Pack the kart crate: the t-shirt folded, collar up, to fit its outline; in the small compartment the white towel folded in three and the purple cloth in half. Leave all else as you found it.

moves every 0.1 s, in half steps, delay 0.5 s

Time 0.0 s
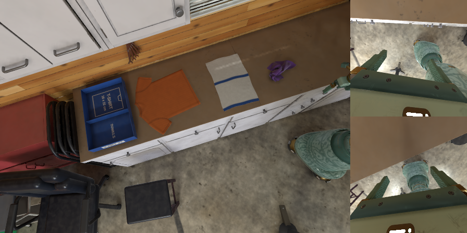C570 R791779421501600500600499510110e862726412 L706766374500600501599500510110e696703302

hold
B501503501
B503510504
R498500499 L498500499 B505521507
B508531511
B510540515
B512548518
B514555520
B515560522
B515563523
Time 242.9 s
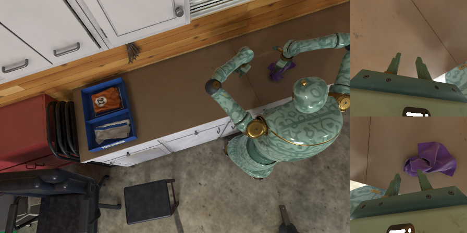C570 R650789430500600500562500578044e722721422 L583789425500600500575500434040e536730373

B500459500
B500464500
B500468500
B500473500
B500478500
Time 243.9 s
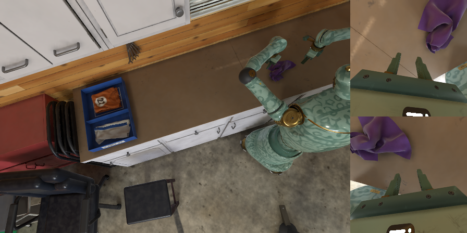C570 R691789442500600500562500578044e761721434 L625789437500600500575500434040e575730385

hold
hold
R493504502500506500500 L512506507
R483510504500512500500 L524514516500502500497
R479516509500514500500 L533520521500504500500
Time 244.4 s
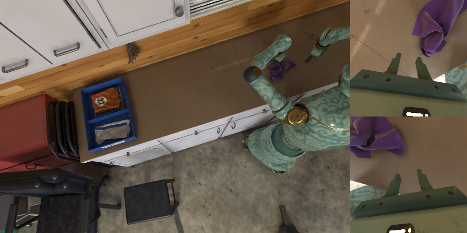C570 R696789444500600500562500578044e766721435 L630789438500600500575500434040e580730386

R479518511499516502500 L534522524502504501500
R477518509499516502500 L535522522502504501500
R478518507502516501500 L533522521500504500500
R480518507502516501500 L530524518501504498500
R483520506500516500500 L525526514503504499500
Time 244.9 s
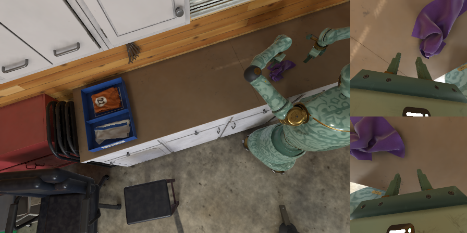C570 R694790444501600500566500575044e763721436 L633791441500600499574500433037e584732390

R488522504499514502500 L518524509502504501500
R492522503499512502500 L511524504500504500497
R494520504502510501500 L506524500
R495520502500510500500 L503524497501502498500
R496520500500508500500 L503520497502502501500
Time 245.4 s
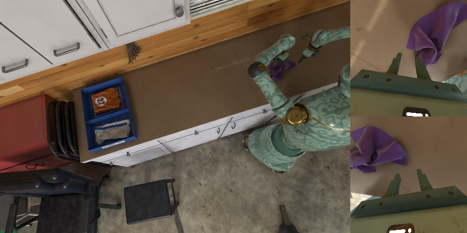C570 R688795447500600500576500565044e757723438 L641797446500600499572500431037e590736396

R497520501500508500500 L503520497502502501500
R497518501502506501500 L503518497500502500500
R497516501500504500500 L501518496
R498514499500504500500 L500514496
R501512498 L500512494500502500500
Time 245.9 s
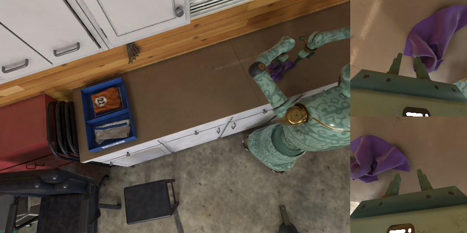C570 R686801448500600499583500556044e754726439 L643804447500600500570500429034e591740398

R501506498
L501502496
hold
hold
R500504500 L500502500
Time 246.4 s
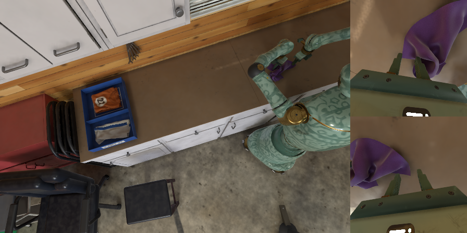C570 R686806449500600500585500552044e753728440 L644809446500600500569500428034e591743398

R500508500499500502500 L500504500
R500512500 L503506499
R503514499499500502500 L503506499
R503514499499500502500 L503508499
R500514500499500502500 L503508499
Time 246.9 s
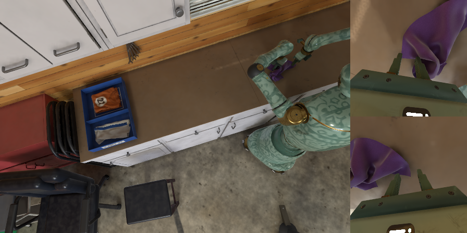C570 R686807449500600500585500552044e753728440 L644810446500600500569500428034e591743398

R500516500499500502500 L503508499
R500516500499500502500 L501508498
R502512501499500502500 L501508498
R500508500499500502500 L503506499
R501506498
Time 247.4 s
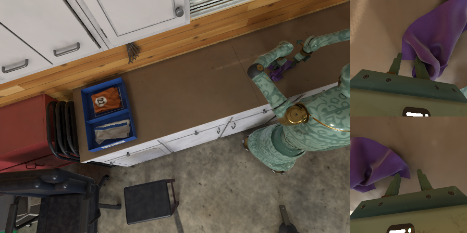C570 R686810449499600499585502552044e754731441 L644812446500600500569500428034e591744399

hold
L501504498
hold
hold
R500498500499500502500
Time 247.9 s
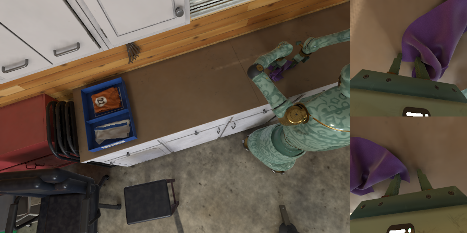C570 R686814449497600498585503552044e754733442 L645813446500600500569500428034e591745399

R502498501499500502493 L501504498500500500496
R504498501499500502500
R504498501499500502496 L501504498500500500492
L501504498
R502500501497500501495 L501504498501500503497
R502500501497500503500
R504500501499500504495 L501504498500500500496
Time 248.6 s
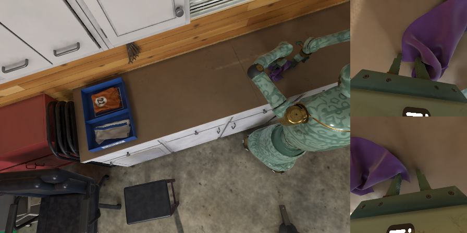C570 R686814449496600498585504552037e755733442 L645813446500600500569500428034e591745399

R504498501
R502498501499500502496 L498504499500500500497
R502498501
R504500501499500502495 L501504498499500502496
R504498501499500502500
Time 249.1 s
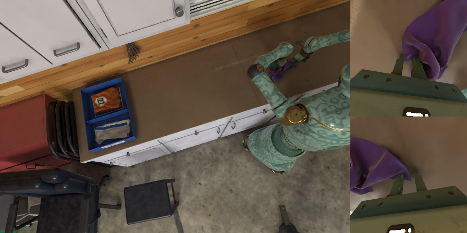C570 R687814450494600496585507552023e757734442 L645813446500600500569500428020e591745399

R502498501497500501486 L501504498500500500493
R502498501497500501500 L501504498502500501493
R502498501499500502500 L501504498502500501495
R502498501
L500502500
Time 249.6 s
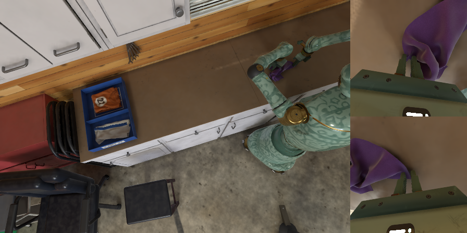C570 R688814450493600496585509552014e759735442 L645813445500600500569500428013e591745399

R500498500
hold
hold
hold
R500494500500494500500 L498496499
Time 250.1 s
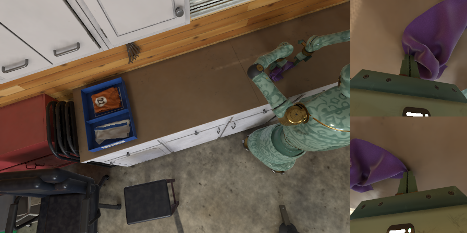C570 R688813450491599495585510552001e760735442 L645813445500600501569500427001e591745399

R500488500500488500500 L498490499500502500500
R499484502500484500500 L498486499
R501484503502482501500 L498484499500504500500
R501482503503482499500 L497480501500504500500
R500478500503480499500 L496478500502504501500
R500476500503478499500 L496476499502506501500
R499476502504478500500 L496474499502506501500
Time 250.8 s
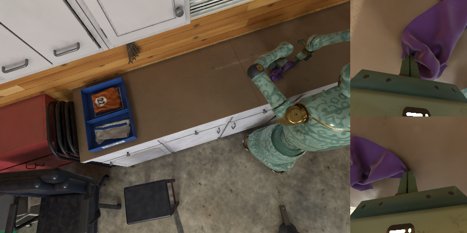C570 R688812450491599494582510557001e760735442 L645812445500600500568500427001e591744399

R499474502504478500500 L498472499502506501500
R499472502504478500500 L498472499502508501500
R501470503505476498500 L496470499502508501500
R501468503505476498500 L496468499503508503500
R499464504507474498500 L494464498503508503500
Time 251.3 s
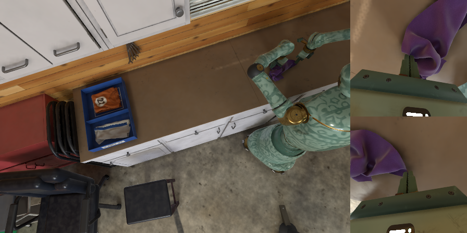C570 R688806451493600495570509571001e761733441 L644806445500600501565501424001e590741398

R499462504509474499500 L497460497504510501500
R499458504510474497500 L495458496506510502500
R499456504512474496500 L493456495506512502500
R497454503512474496500 L493454495506512502500
R496452505512472496500 L495452496505512504500
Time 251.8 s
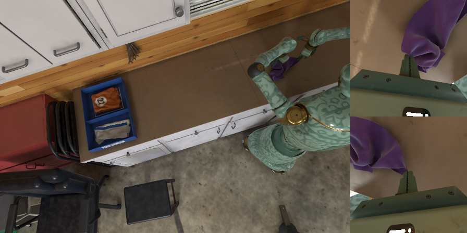C570 R688799452494600498554505584001e761730440 L643799446498600504559504420001e590737396

R498452506511472498500 L497452497505512504500
R499452504511474498500 L497454497507512505500
R499454504511476498500 L497454497507510503500
R499456504510476497500 L498454495506510502500
R499456502508476497500 L498456495505510504500
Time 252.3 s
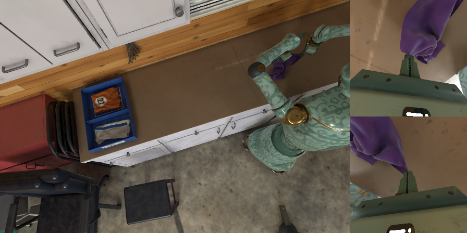C570 R687788453496600507533495594001e760725438 L642788445498600509551509414001e588731393

R501456503508476497500 L497458497505510504500
R501458503510476497500 L499458497505510504500
R499458502510476497500 L499458497505510504500
R499460502508478497500 L500460496505508504500
R499462502506480496500 L500462496506508502500
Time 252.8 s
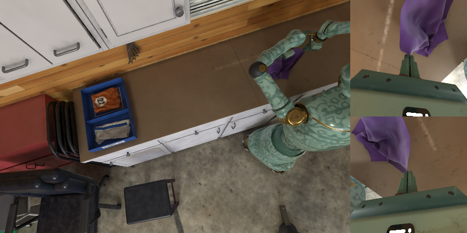C570 R687776455496599515510486599001e761721436 L641776444496599515542515410001e588725390

R499462502507482498500 L499462497505508504500
R500464500507482498500 L499464497505508504500
R502466501505482498500 L501466496505506504500
R500468500505484498500 L499468497506506502500
R500480500503490499500 L499480497
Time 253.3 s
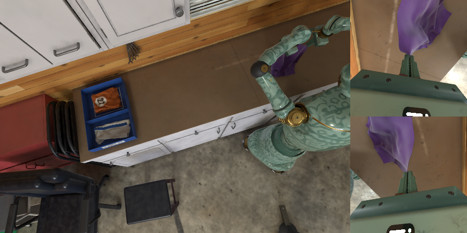C570 R687765456495598521489479597001e761718434 L640765443494598520534521408001e588720387

hold
R500500500
hold
hold
hold
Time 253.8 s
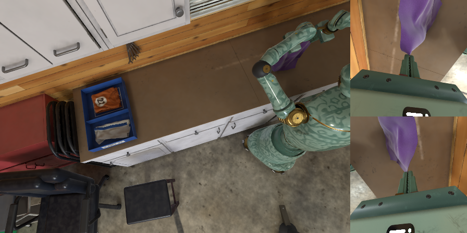C570 R687757456493597524474475593001e761716433 L640757443493597524528526407001e588717385

hold
hold
hold
hold
hold
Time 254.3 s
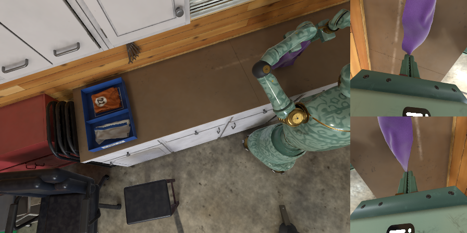C570 R687756456493597524473475593001e761716433 L640756442493597525527526407001e588716385

hold
hold
hold
R503496508 L501496509
R508494518 L500494517
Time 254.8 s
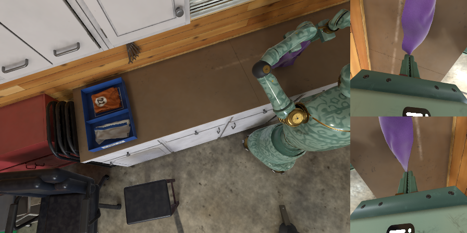C570 R687757456493597524473475593001e761716433 L640756442493597525527526407001e588716385

R511494528 L502494524
R511492532 L502492529
R513490535 L501490532
R514490537 L502490533
R515490540 L502490535
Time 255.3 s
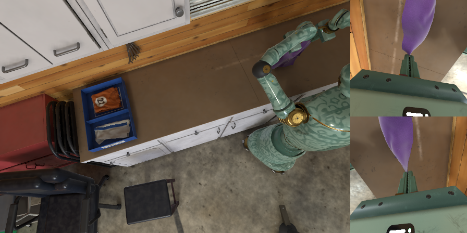C570 R687756457493597524473475593001e761716433 L640756444493597525527526407001e589717385

R515490540 L502490535
R514490537 L502490533
R513492533 L501492530
R511494528 L501492526
R510494523 L501494520
